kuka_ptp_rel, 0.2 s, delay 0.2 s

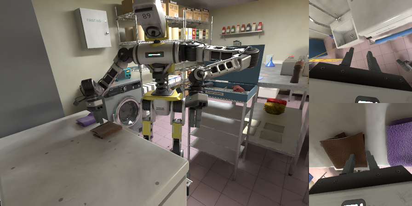R joints 15 40 -15 113 54 -102 55, 397 -257 893, 9 19 -98, -42 -88 -22, 34. L joints 76 67 -92 121 51 -65 3, 460 262 954, 49 -1 -87, -76 -49 -43, 40. Torso joints 467. Base. Camera 1042 289 1266, -89 -30 -34, -29 95 -6

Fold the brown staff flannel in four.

R: PTP_REL {A1 0.18, A2 -0.38, A3 -0.98, A4 -0.79, A5 -1.09, A6 0.20, A7 0.00}
